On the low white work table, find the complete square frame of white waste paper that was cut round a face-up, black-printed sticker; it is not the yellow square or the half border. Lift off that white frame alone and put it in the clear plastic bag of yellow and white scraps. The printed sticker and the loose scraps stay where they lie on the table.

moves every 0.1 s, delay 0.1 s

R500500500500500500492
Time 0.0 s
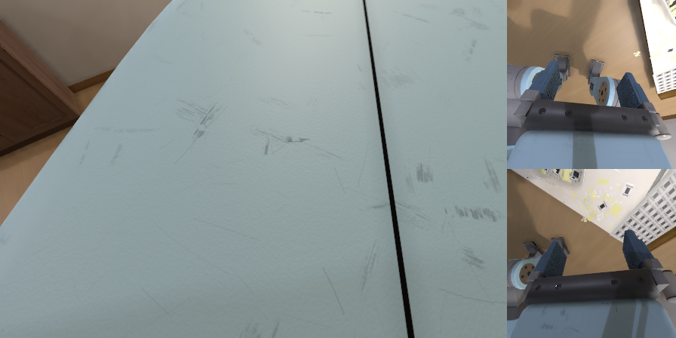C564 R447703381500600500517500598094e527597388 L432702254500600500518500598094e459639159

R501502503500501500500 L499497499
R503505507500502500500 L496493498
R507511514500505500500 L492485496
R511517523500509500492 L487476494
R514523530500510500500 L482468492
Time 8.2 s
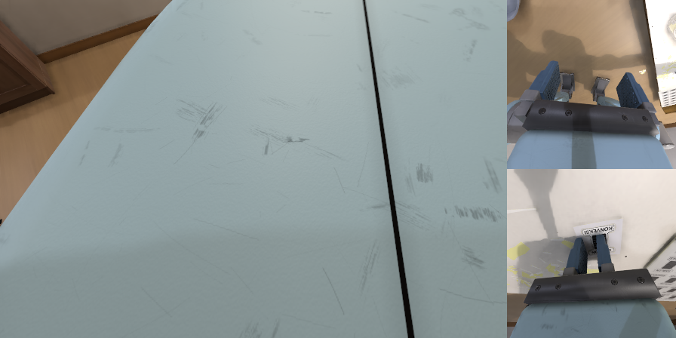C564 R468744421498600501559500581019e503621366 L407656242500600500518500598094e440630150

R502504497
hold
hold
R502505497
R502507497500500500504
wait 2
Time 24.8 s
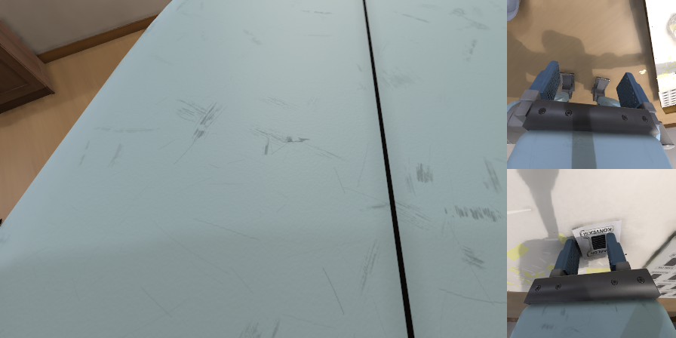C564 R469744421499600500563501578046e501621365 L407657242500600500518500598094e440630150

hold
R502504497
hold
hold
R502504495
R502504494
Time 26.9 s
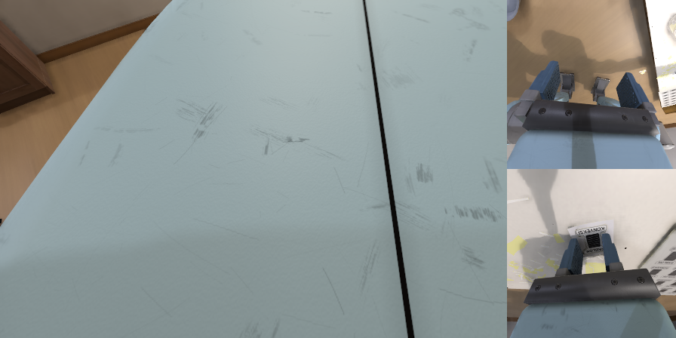C564 R471742420500600499563501578024e510620368 L407657242500600500518500598094e440630150

R504501506
hold
hold
hold
R499499499
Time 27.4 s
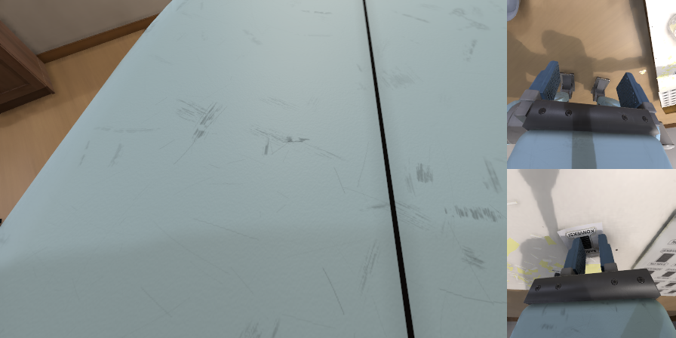C564 R473742422500600499563501578024e507620367 L407657242500600500518500598094e440630150

R496498496
R492498492
R489499490
R489500491
R492501493
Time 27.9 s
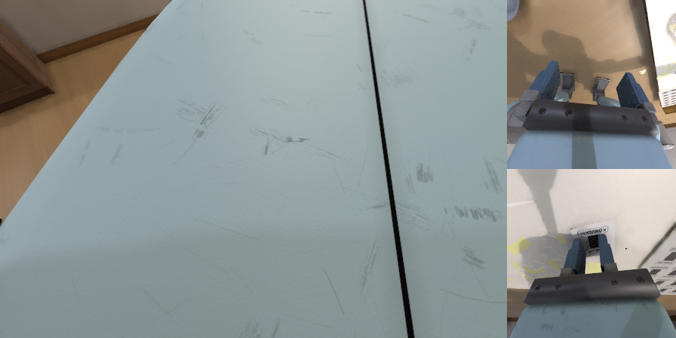C564 R468741419500600500563500578024e510619368 L407657242500600500518500598094e440630150

R495502496
R498503498
R499503499
R500503500
R501503501
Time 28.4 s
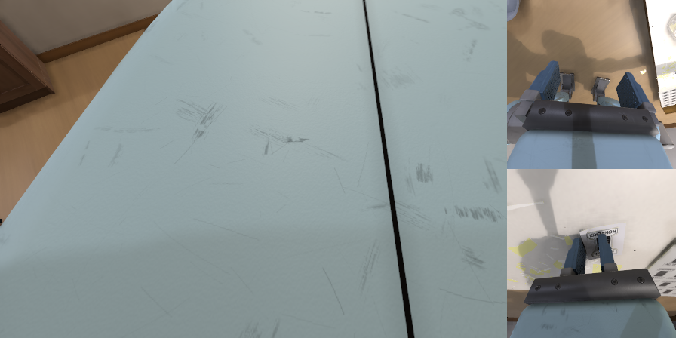C564 R467743417500600500563501578024e508620367 L407657242500600500518500598094e440630150

R500503500
R500503499
R500502499
R501503499
R501503498
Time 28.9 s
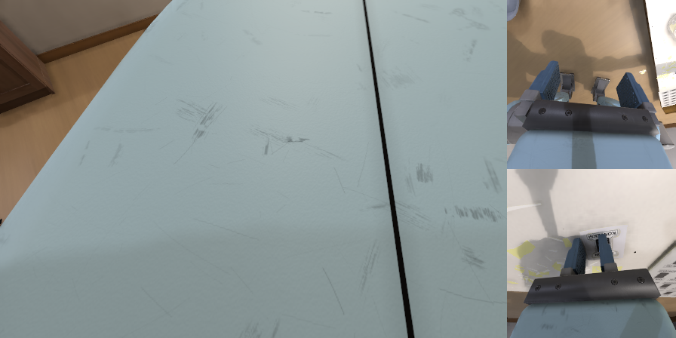C564 R467744418500600500563500578024e506621366 L407657242500600500518500598094e440630150

hold
hold
R501502499
R501500500
R501498500
R501496500
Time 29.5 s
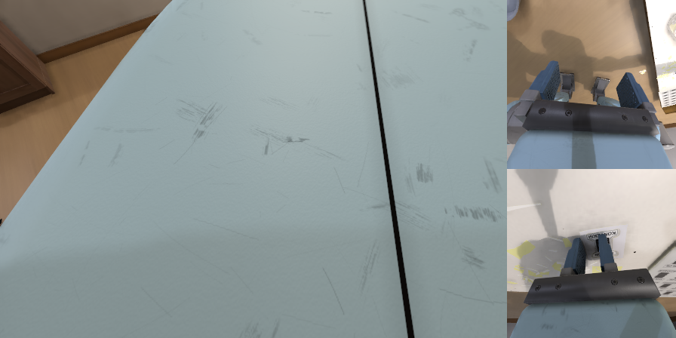C564 R467743417500600500563500578024e507621366 L407657242500600500518500598094e440630150

R501495501
R503497502
R503500503
R502502502
R501502501
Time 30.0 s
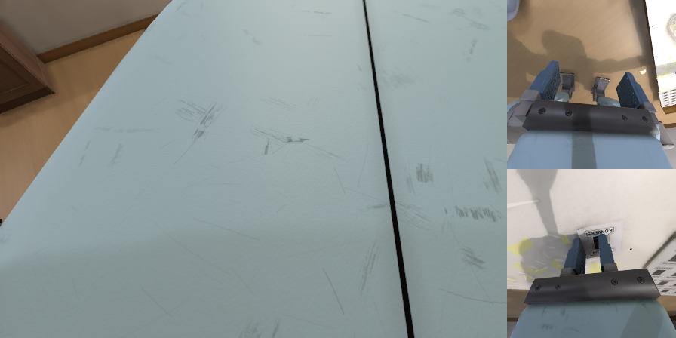C564 R468742418500600499563501578024e509620367 L407657242500600500518500598094e440630150

R500502500
R500503500
R500503500
R500503499
R501502499
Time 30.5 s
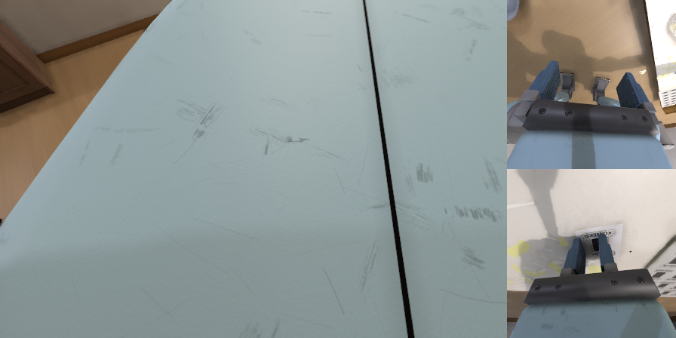C564 R469744418500600500563501578024e506621366 L407657242500600500518500598094e440630150

R501503498
R501504498
hold
R501504498500500500504
hold
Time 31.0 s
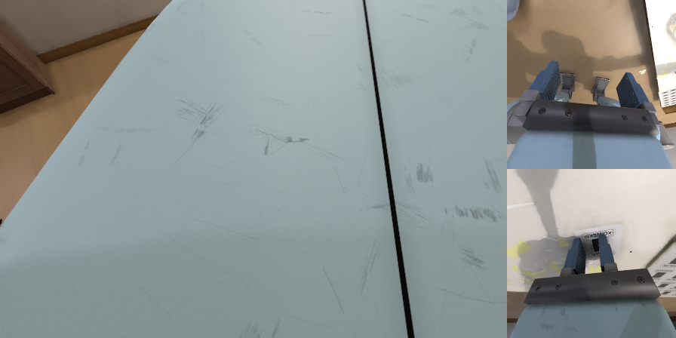C564 R469744419500600500563500578024e505621366 L407657243500600500518500598094e440630150

hold
hold
hold
hold
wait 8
R501502499
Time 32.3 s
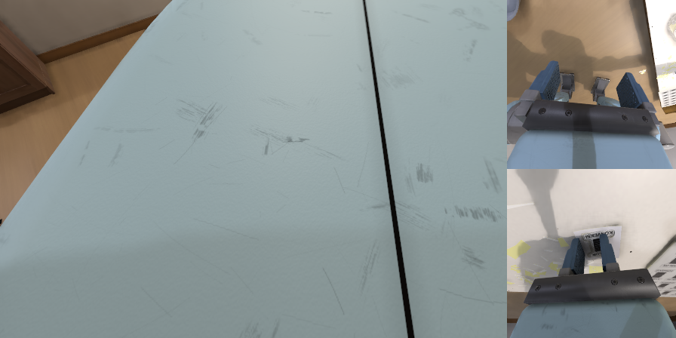C564 R469744419500600500563500578028e506621366 L407657243500600500518500598094e440630150

R501500500
R500498500
R500497499
R500497499
R500499500500500500495
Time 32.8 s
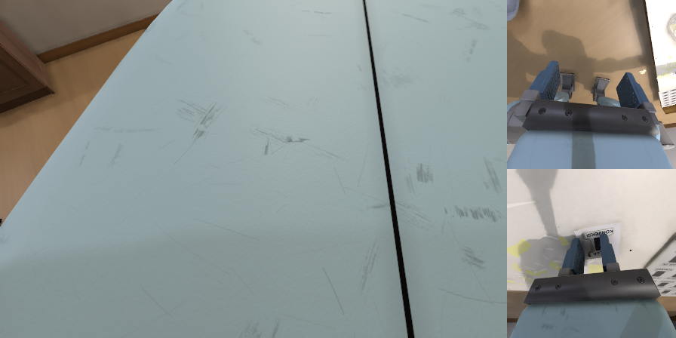C564 R469743418500600500563500578028e509620367 L407657242500600500518500598094e440630150

R499500500
R498500499
R499501499
R500502499
R500502500
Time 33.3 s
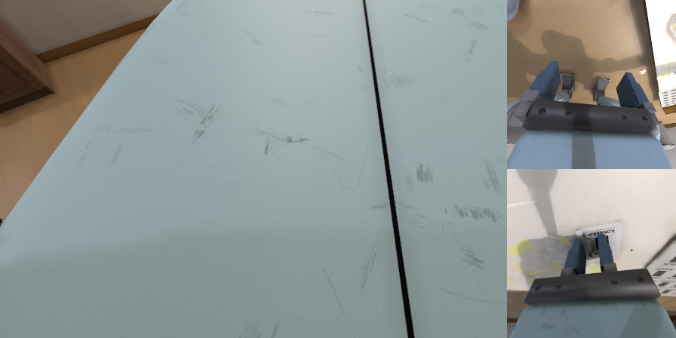C564 R468743418500600500563500578023e508621367 L407657242500600500518500598094e440630150

R500502500
R501503499
R501503499
R501503498
R501504498
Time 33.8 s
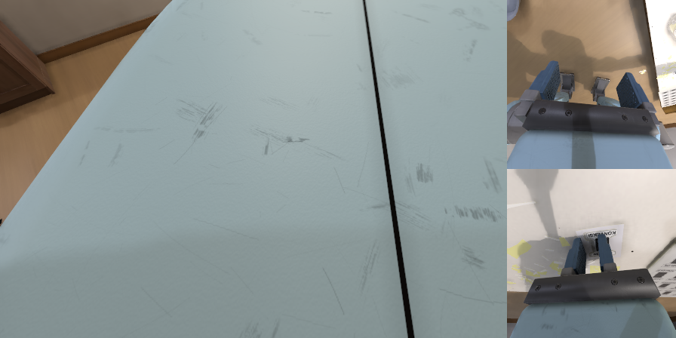C564 R468744418500600500563500578023e507621366 L407657242500600500518500598094e440630150

hold
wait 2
R501503498499500500500
R501502498498500501500
R501502499497500502500
R501501499497500503500
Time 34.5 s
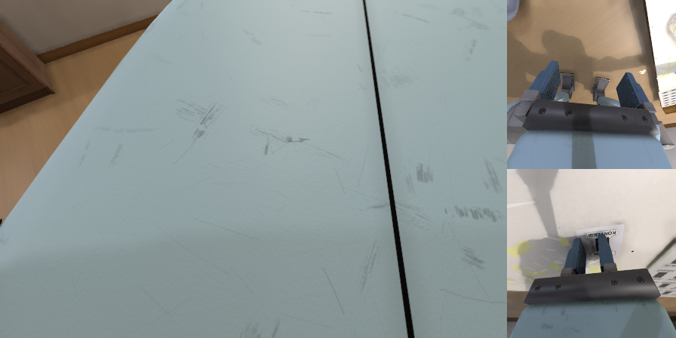C564 R468744418499600498562502578023e506621366 L407657242500600500518500598094e440630150

R500502498498499502500
R500502498499497501500
R500502498500498500500
hold
R500503498501500499500
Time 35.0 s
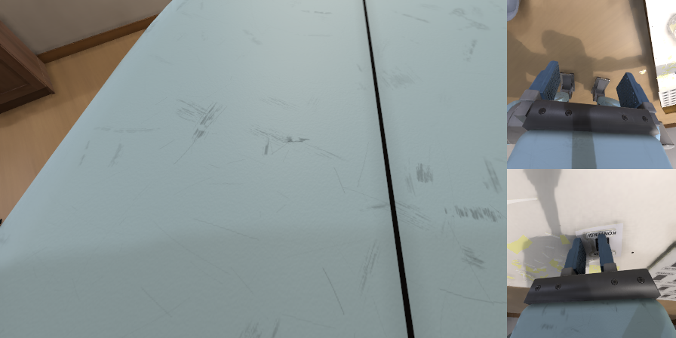C564 R468743418497600497561504579023e506621366 L407657242500600500518500598094e440630150

R500503498502500498500
R500504498502500498500
R500504498
R500504497
R500504497500500500500
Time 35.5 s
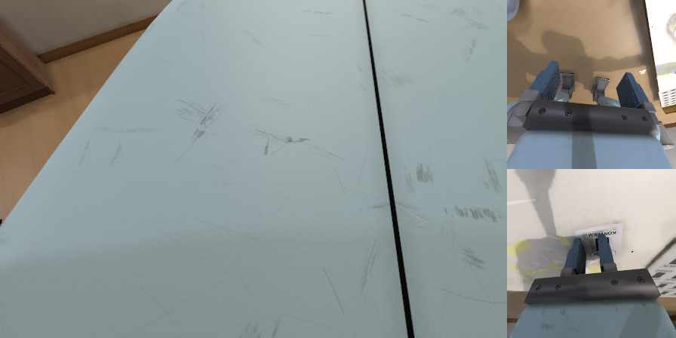C564 R468744418500600500561500579023e507621366 L407657243500600500518500598094e440630150

hold
hold
R500501500
hold
hold
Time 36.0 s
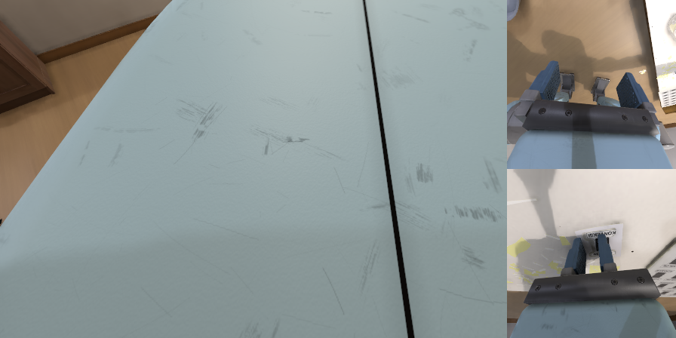C564 R468744418500600500561500580023e507621366 L407657242500600500518500598094e440630150

hold
R500500500 L500501500
hold
L500501500
hold
R500501500500500500505
R500502499
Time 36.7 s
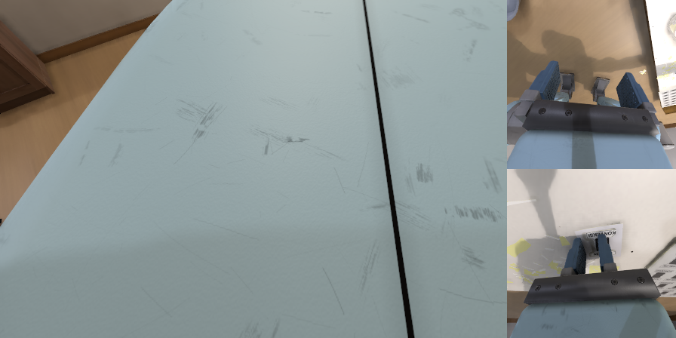C564 R468744418500600500561500579023e507621366 L407657242500600500518500598094e440630150

R500503497
R501504497
hold
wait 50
R501503498
R501502499
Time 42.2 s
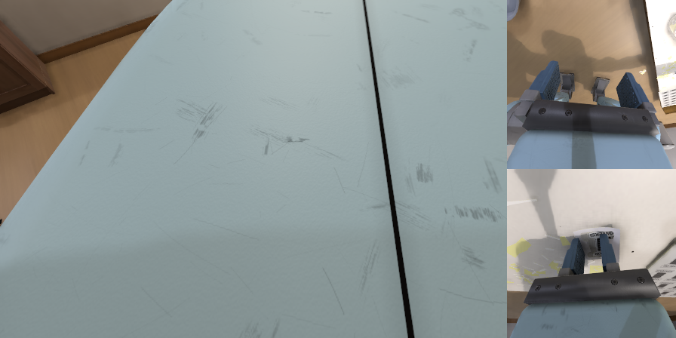C564 R468744418500600500561500579028e507621366 L407657243500600500518500598094e440630150

R501500500
R501498500
R501495500
R500494501
R500494502
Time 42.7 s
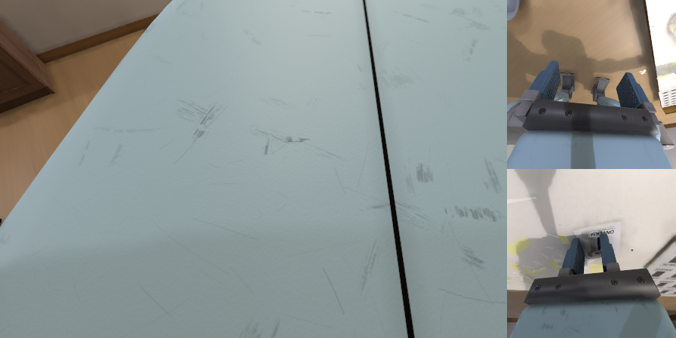C564 R469742417500600500561500579028e511620368 L407657242500600500518500598094e440630150

R502496502500500500524
R503498503500499500500
R504499505500498500540
R504500505500499500529
R502501504
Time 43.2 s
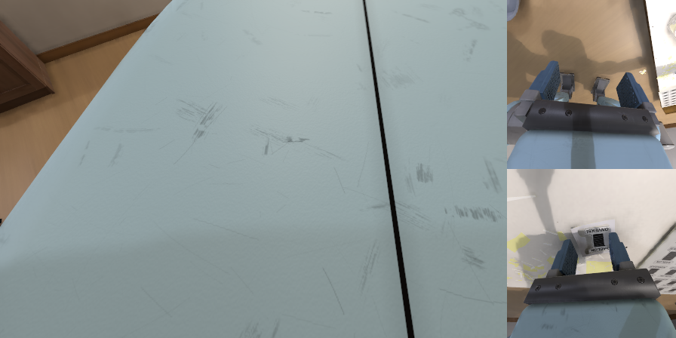C564 R470741419500600500559500580071e512619369 L407657242500600500518500598094e440630150

R501501502
hold
R500501500
hold
hold
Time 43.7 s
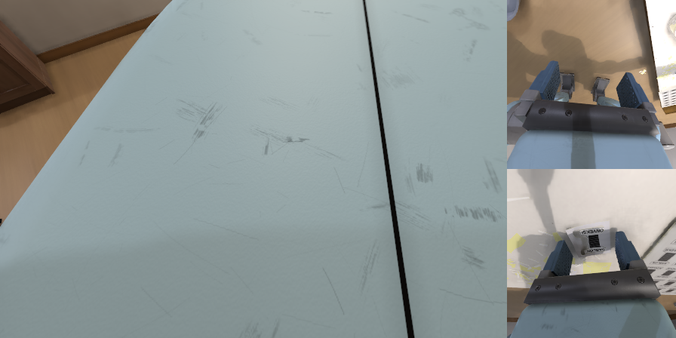C564 R470741420500600500559500580071e511619368 L407657242500600500518500598094e440630150

hold
R501502499500499500500
R501504499
R500505499
R500504500
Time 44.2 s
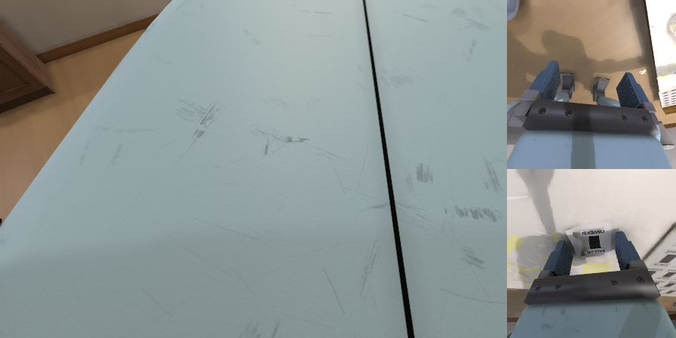C564 R471743420500600500559500581071e509620367 L407657242500600500518500598094e441630150

R500503500
R500503500500500501493
hold
R499502500500500500489
R500501500
